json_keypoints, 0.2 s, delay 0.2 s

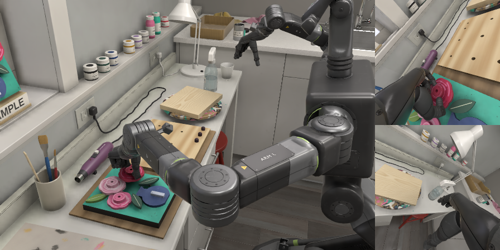R 390 -447 984, 0 1 -100, 88 -48 0, 96, tips 15 -12 123, 21 106 124, 4 106 125, -13 107 122, -28 104 102. L 592 242 822, -1 0 -100, -85 53 1, 18, tips 16 -24 107, 17 -68 108, 7 -45 63, -10 -43 55, -22 -42 51. Base. Camera 129 1005 1500, 30 -81 -50, -94 -34 1
{"right": {"points": [390.2, -447.3, 1104.3, 339.0, -419.0, 984.6, 440.9, -474.4, 984.1], "thumb": [15.0, -11.9, 123.1], "index": [21.1, 105.6, 124.2], "middle": [4.0, 106.2, 125.3], "ring": [-12.5, 106.7, 121.6], "little": [-28.1, 104.4, 102.2]}, "left": {"points": [592.8, 241.9, 942.2, 575.5, 252.1, 822.4, 607.9, 231.9, 822.0], "thumb": [16.3, -23.7, 106.8], "index": [17.5, -68.4, 107.8], "middle": [6.5, -45.4, 62.5], "ring": [-10.0, -43.3, 55.5], "little": [-22.0, -42.1, 50.6]}, "base": [0.0, 0.0, 0.000]}

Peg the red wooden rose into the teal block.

{"right": {"points": [390.1, -447.3, 1104.4, 338.9, -418.9, 984.7, 440.8, -474.2, 984.2]}, "left": {"points": [592.8, 241.7, 935.2, 582.0, 247.9, 815.3, 601.3, 235.8, 815.1], "thumb": [17.4, -32.5, 103.7], "index": [19.1, -58.4, 103.7], "middle": [6.6, -45.1, 63.2], "ring": [-10.2, -43.5, 55.3], "little": [-21.6, -42.1, 50.6]}, "base": [0.0, -0.1, 0.000]}
